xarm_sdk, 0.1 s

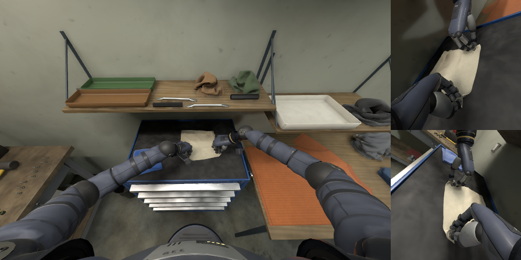R 548 -136 976, 0 1 -100, 26 97 1, 0, tips 15 38 125, 21 52 126, 4 53 125, -13 47 122, -28 49 109. L 516 50 974, 0 0 -100, -81 59 -1, 2, tips 16 -41 122, 21 -57 124, 4 -58 124, -12 -55 122, -27 -57 109. Base. Head 0 49. Camera 127 0 1649, 66 0 -75, 0 -100 0
right.set_servo_cartesian([548.2, -136.0, 975.8, 179.6, 0.0, 165.0])
right.set_gripper_position(0)
right.move_thumb(15.0, 37.6, 124.6)
right.move_index(20.7, 51.9, 126.1)
right.move_middle(4.2, 53.1, 125.5)
right.move_ring(-12.7, 46.6, 121.8)
right.move_little(-27.7, 48.9, 109.0)
left.set_servo_cartesian([515.9, 50.3, 973.8, -179.6, -0.1, -126.4])
left.set_gripper_position(14)
left.move_thumb(16.0, -41.0, 122.1)
left.move_index(20.7, -56.9, 124.2)
left.move_middle(3.8, -58.3, 123.8)
left.move_ring(-12.2, -55.3, 121.5)
left.move_little(-27.5, -56.9, 109.5)
base.move(0.0, 0.0, 0.0)
head.move(0.1, 48.6)

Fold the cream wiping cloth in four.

right.set_servo_cartesian([548.4, -137.4, 972.4, 179.8, -0.1, 165.0])
right.move_thumb(15.9, 48.8, 121.1)
right.move_index(20.0, 43.8, 123.1)
right.move_middle(4.4, 49.5, 124.2)
right.move_ring(-12.8, 46.9, 122.0)
right.move_little(-27.6, 49.4, 108.9)
left.set_servo_cartesian([515.8, 52.3, 969.5, -180.1, 0.1, -126.3])
left.set_gripper_position(4)
left.move_thumb(16.2, -43.1, 121.9)
left.move_index(20.3, -55.2, 123.9)
left.move_middle(3.8, -57.4, 124.9)
left.move_ring(-12.2, -54.3, 121.5)
left.move_little(-27.4, -57.5, 109.5)
